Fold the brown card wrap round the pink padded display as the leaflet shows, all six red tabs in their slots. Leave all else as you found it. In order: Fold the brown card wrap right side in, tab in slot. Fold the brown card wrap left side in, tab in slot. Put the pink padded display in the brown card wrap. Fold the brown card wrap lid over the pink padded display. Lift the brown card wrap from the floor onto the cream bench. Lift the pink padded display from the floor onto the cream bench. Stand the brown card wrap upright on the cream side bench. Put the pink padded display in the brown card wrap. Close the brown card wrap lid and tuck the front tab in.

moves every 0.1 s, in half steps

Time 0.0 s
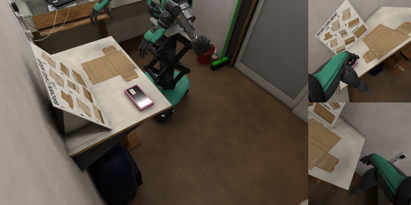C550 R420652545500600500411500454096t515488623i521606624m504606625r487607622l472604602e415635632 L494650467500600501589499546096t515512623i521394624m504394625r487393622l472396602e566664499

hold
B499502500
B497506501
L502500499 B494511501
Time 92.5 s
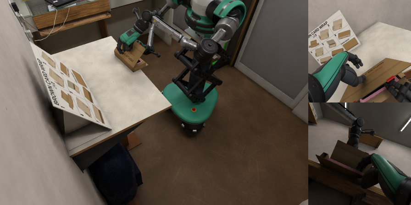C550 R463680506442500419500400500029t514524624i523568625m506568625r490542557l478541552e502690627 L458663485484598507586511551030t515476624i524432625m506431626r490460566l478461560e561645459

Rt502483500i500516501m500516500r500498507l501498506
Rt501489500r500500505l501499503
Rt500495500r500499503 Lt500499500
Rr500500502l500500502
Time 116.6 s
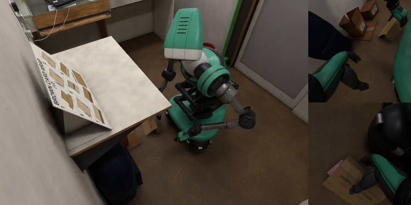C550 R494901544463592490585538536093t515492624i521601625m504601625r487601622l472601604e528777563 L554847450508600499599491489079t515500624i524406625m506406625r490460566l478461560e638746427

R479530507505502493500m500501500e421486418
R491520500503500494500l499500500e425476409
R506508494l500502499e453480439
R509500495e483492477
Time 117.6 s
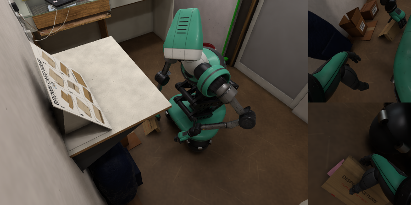C550 R493905544467594492587533537094t515492624i521601625m504601625r487601622l472601604e514773548 L554847450508600499599492489079t515500624i524406625m506406625r490460566l478461560e638746427

R497502499497502504500t500505500i500495500m500495500r500495500l500496502
R495502498498504508500
R493498499495506512500i500496500m500495500r500495500
R493494499493508513500t500504500i500502500m500495500r500495500l500497501
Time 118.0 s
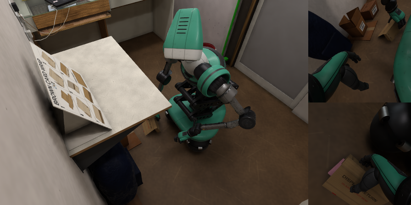C550 R492905543462592491586538534084t515497625i521597626m504596625r487597622l472597606e519775553 L554847450508600499599491489079t515500624i524406625m506406625r490460566l478461560e638746427

R495492498492508511500t500504500m500495500r500495500l500497501e532508546
R496494497494504510500t500504500m500495500r500495500e518504533
Rt500504500m500495500r500495500l500496502
Rt500504500i500501500m500495500r500495500l500491502
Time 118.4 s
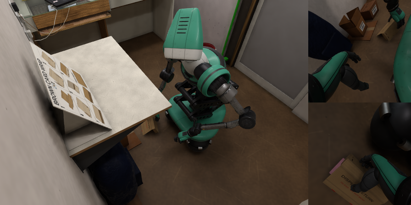C550 R491904543456589489584545530078t515502625i521599626m504591625r487591622l472594607e524777560 L554847450508600499599491489079t515500624i524406625m506406625r490460566l478461560e638746427

Rt500504500m500495500r500495500l500490502
Rt500504500m501500500r500495500
Rt500504500m500502500r500495500l500495500
Rt500504500m500502500r500495500l500495500
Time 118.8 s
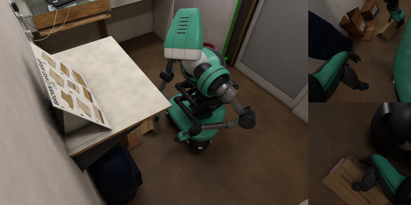C550 R491904543456589489584545530072t515507625i521600626m504588625r488584622l472583609e524777560 L554847450508600499599492489079t515500624i524406625m506406625r490460566l478461560e638746427

Rt500504500r500495500l500495500
Rt500504500r500495500l500495500
Rt500502500i500499500m500499500r500509500l500507500
R500496500t500508500i500495501m500497500l501511500 L500500500502498499500
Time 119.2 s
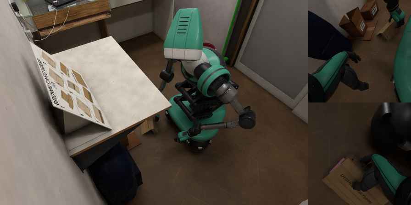C550 R491904543456589489584545530070t515509625i521600626m504589625r488579622l472578609e524777560 L554847450508600499599492489079t515500624i524406625m506406625r490460566l478461560e638746427

R498472501500502500500t500502501i500497501m500501501r500511500l501512499e522502549 L495502503506488494500
R500444500t500491501i501500500m500507500r500510500l501509497e538498582 L489502504511476492500
R504416500t500481500i500503499m500512500r500511500l500510496 L485500506513472491500
R502396499t500484499i500503499l500507497 L485502506513472491500
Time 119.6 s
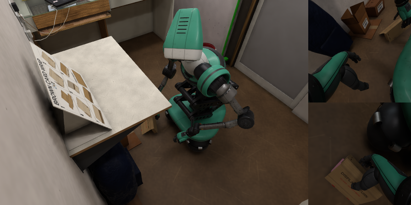C550 R491894543456589489584545529079t515502626i521598626m504595626r487596622l473593608e531776573 L552847451513599507599487502079t515500624i524406625m506406625r490460566l478461560e637748430

R489408501500524504500l499507497 L485504506515470490500
R467440502500566512500t500497499 L484502504515468490500
R454466503500594516500e526506481 L484502504517468489500
R455472504499604514500e519506476 L484502504516468487500
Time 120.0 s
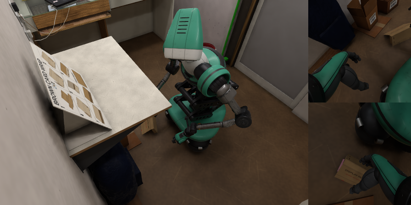C550 R485879544450586508586551495091t515494624i521600625m504600625r487600622l472600605e537775580 L549848453518596521595477522079t515500624i524406625m506406625r490460566l478461560e636753434

R460470501498604513500e508504486 L485504506514470488500
R462470498497604511500e497502495 L487504505515468490500
R464470492494604510500e493502499 L487504505517468489500
R466468489490602507500e491500500 L484502504517468489500
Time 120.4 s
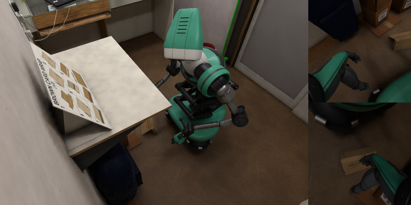C550 R478873545462583541555556438091t515493624i521600625m504600625r487600622l472600605e538775578 L546849454520591536585466540079t515500624i524406625m506406625r490460566l478461560e633758439

R467468486489602504500e494500497 L485504506514468488500
R467466481488602502500e494502494 L487504505514468488500
R465466478485602501500e494502497 L487504505517468489500
R463464474482602501500e490500503 L487504505517468489500
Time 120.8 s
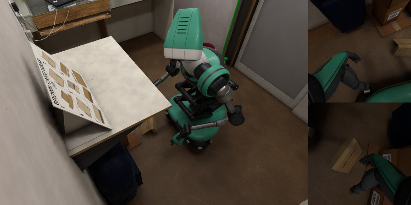C550 R472867542495587549496549413091t515493624i521600625m504600625r487600622l472600605e536775577 L543849456518585550571453553079t515500624i524406625m506406625r490460566l478461560e630762444

R491470466484598491500e497500499 L487504505514468488500
R536484458486596478500e506498503 L488502507514470488500
R567494452487594468500e515498508 L488504507514470488500
R572494452490592465500e518498508 L488504507517468489500
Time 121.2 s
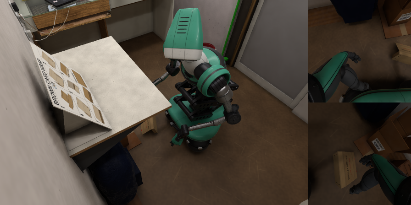C550 R478863533535589529445545430091t515493624i521600625m504600625r487600622l472600605e537775578 L540850458512577562553442562079t515500624i524406625m506406625r490460566l478461560e626766450

R569490451493592463500e519498506 L486504508517468489500
R563488452495592462500e517498507 L487504505514468488500
R558486455499594460500e517496507 L488504507514468488500
R555484454501598456500e516496509 L489504508517468489500
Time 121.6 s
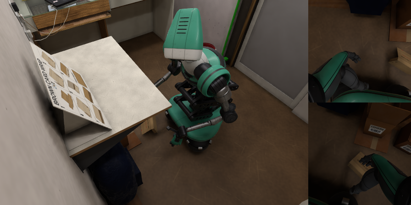C550 R492860522565575491426561473091t515493624i521600625m504600625r487600622l472600605e541774579 L537851460503569572532431565079t515500624i524406625m506406625r490460566l478461560e622769454

R547480456503598455500e516496509 L488504507517468489500
R542482464506594456500e518496508 L488504507514468488500
R536484469510590456500e516494509 L488504507514468488500
R533484473512590455500e513494511 L488504507515470490500
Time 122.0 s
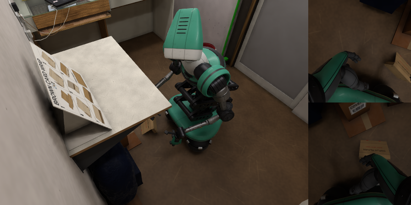C550 R501856512564556447447582522091t515493624i521600625m504600625r487600622l472600605e545773581 L534851461490561579510422562079t515500624i524406625m506406625r490460566l478461560e618771459

R528486480512578459500e509494513 L489506508517470489500e483508511
R522490486511562466500e509496509 L489504508516468487500e487504498
R512494493506540478500e508498502 L489504508516468487500e489504497
R505498497503518489500 L489504508515468490500e490504499
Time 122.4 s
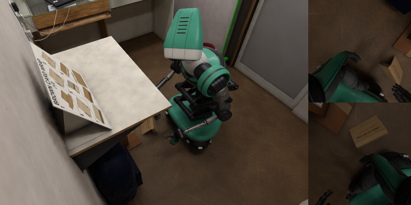C550 R505853507546547425483588544091t515493624i521600625m504600625r487600622l472600605e547772583 L531852463477553581490416553079t515500624i524406625m506406625r490460566l478461560e615772460

L488504507515470490500e493502495
L489502506513474491500e494502494
L491502505510478493500e495502498
L495502507508482493500e497502499
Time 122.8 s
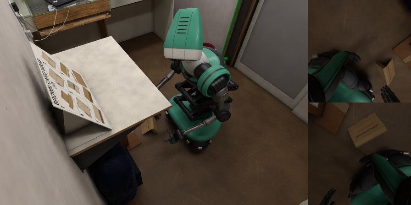C550 R505853507546547424485588545091t515493624i521600625m504600625r487600622l472600605e547773582 L528853464465548580475412541079t515500624i524406625m506406625r490460566l478461560e614773460

R500498500 L496500505504488495500e498500496
hold
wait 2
Lt501500500i500499500
Lt520494501i500490498m500495500r500500502
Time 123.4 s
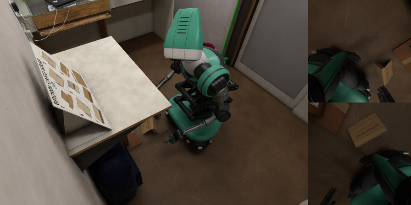C550 R505853507546547424485588545091t515493624i521600625m504600625r487600622l472600605e547773582 L528853465462547579470412538079t515500624i524406625m506406625r490460566l478461560e614773459

Lt546465494i501474491m500481499r499499521l501502506
Lt555438477i502463482m499460492r495469550l495490533
Lt534421459i502467479m498455483r493416542l485453543
Lt497427455i501479483m498467482r493400507l479422520
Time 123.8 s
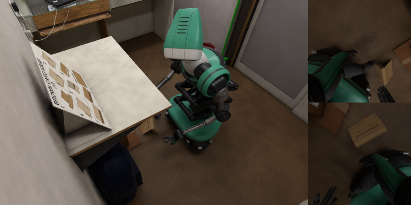C550 R505853507546547424485588545091t515493624i521600625m504600625r487600622l472600605e547773582 L528853465462547579471412538067t570456612i526373613m506375622r488447607l479458583e614773459

Lt481454470r497433485l485433496
Lt486482488i500494493m500492493l495462482
Lt490495500m500495495r500492492l501489491
Rt501500500i500501500 Lt495498501m500496496r500494494l501494494
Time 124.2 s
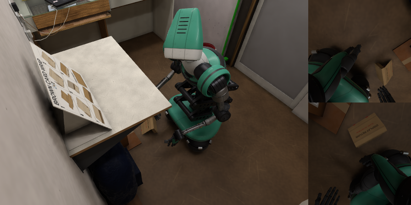C550 R505853507546547424485588545091t515493624i521600625m504600625r487600622l472600605e547773582 L528853465462547579471412538030t560398574i526357597m504349604r483360602l459381588e614773459

Rt520513502i501508497m500505500r500501500
Rt549540494i503524489m500517498r499510498l499503499 Lt498499499
Rt557568476i504533480m500537489r498523493l496506496 Lt501500499
Rt532583457i504530478m500543480r496531486l491518487 Lt500500499
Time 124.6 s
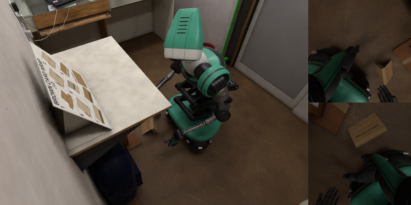C550 R505853507546547424485588545077t564530619i524623615m504620623r487612620l471601604e547773582 L528853465462547579471412538029t556396575i526357596m504347602r482355598l460377585e614773459

Rt496572457m501532481r496533478l490519484
Rt480544473i502509492m501513490r497521483l492518483
Rt481519489i501505495m500506494r499510491l496507492
Rt490506498r500503497l498504495
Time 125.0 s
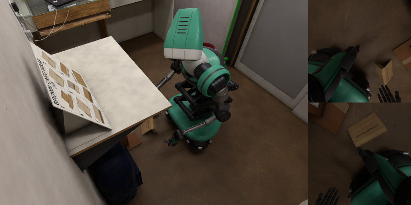C550 R505853507546547424485588545030t560601576i527642599m505651605r483644599l461622587e547773582 L528853465462547579471412538029t555396574i526357596m504347602r482355598l460377585e614773459

Rt495503499r500501499l499502497 B500499498
Rl499501499 B503496490
B507491475
Rt501500500 B511485458
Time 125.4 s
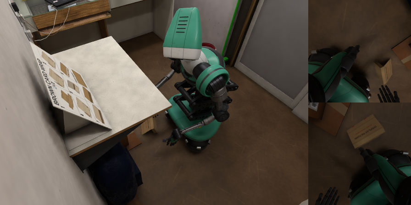C550 R503853511543547423486588546029t556604575i527643597m504653602r483645598l460623585e547773585 L524853468464547581472412539029t555396574i526357596m504347602r482355598l460377585e609773460

Rl500501499 B513480444
Rl500501498 B515476435
B517474430
Rt499501500 B517475430
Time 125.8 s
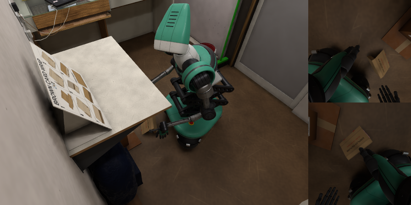C550 R491853534529547416495588547030t557603575i527643597m504653602r483645598l460623586e548773598 L504853488479547586479412543029t555396574i526357596m504347602r482355598l460377585e587773464

Rl500501499 B515477435
Rt500500499 B513480446
B510485460
Rt499500500l500501498 B506492477
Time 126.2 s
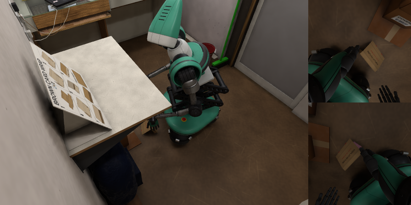C550 R484853555515546413502588547029t556604574i527643597m504653602r483645598l460623585e551773610 L490853507493547588486412546030t555396574i526357596m504347602r482355598l460377585e568773471

hold
R502498499501500502500
Rl500501499
R500500500
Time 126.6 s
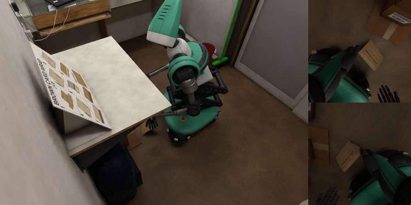C550 R484853557514547413503588547029t555604574i527643597m504653602r483645598l461622587e552772611 L489853509494547588487412546030t555396574i526357596m504347602r482355598l460377585e566773471

Rt501500500l499502498
Rl499502498
hold
hold
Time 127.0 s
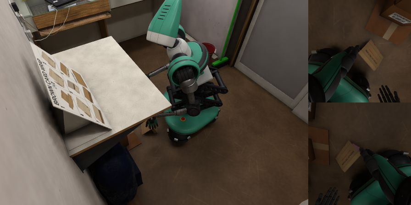C550 R484853557514547413502588547029t556604574i527643597m504653602r483645598l460624584e552773611 L489853509494547588487412546030t555396574i526357596m504347602r482355598l460377585e567773471

R499536494501500497500l500499500 L497536506501500497500
R499572489501500493500l500499501e451514495 L495572512501500493500e451512495
R498590488501500490500e435516490 L492590515501500490500e434514492
R495588491502500492500e432514487 L493588513501500490500e429512491
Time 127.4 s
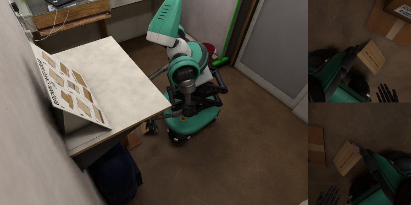C550 R484867555516546413507588547029t556604574i527643597m504653602r483645598l460623584e544775609 L488867512497546589483412545030t555396574i526357596m504347602r483355598l460377585e558775471

R498578488502500492500e432512480 L494580515502500492500e428510498
R498570492503500494500e435508481 L496570509499500494500e432506501
R497556495502500495500e443504483 L497554506499500494500e443502508
R498542496503500496500e455502481 L498542505e453502514
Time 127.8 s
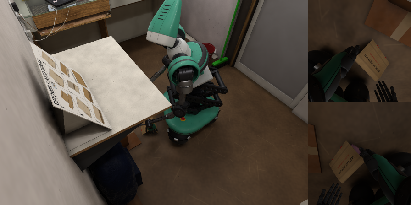C550 R483880553518545413511587547029t556604574i527643597m504653602r483645598l460623585e530777605 L488880513499546589479413544030t555396574i526357596m504347602r483355598l460377585e544777472

R499522498 L499524503
L499506503
hold
hold
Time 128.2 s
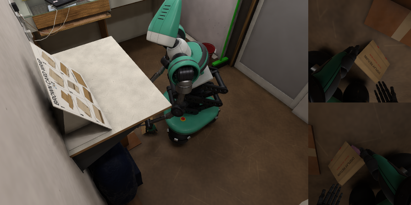C550 R483883553519546413511587548029t556604574i527643597m504653602r483645598l460623585e527777603 L488883514499546589478413545030t555396574i526357596m504347602r483355598l460377585e541777473

hold
R502508487 L502508508
R504514475 L502514517
R506516469 L503516523
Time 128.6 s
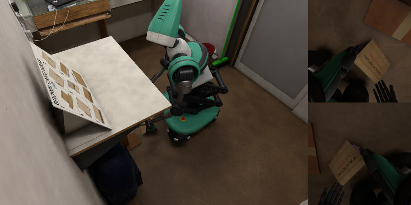C550 R484885549519546413511587548029t556604574i527643597m504653602r483645598l460623585e526777601 L488885516499546589478413545030t555396574i526357596m504347602r483355598l460377585e539777475

R506514474 L503514521
R504508475 L504514520
R504504477 L503512521
R504502486 L501508518
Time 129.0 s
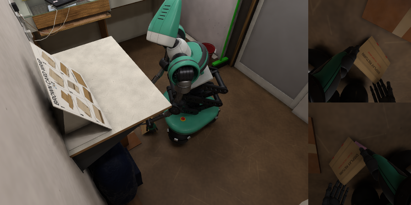C550 R485887544519546413511587548029t556604574i527643597m504653602r483645598l460623585e524777597 L489888520499546589478413545030t555396574i526357596m504347602r483355598l460377585e537777478

R502500495 L498504517
hold
hold
hold
L501498502
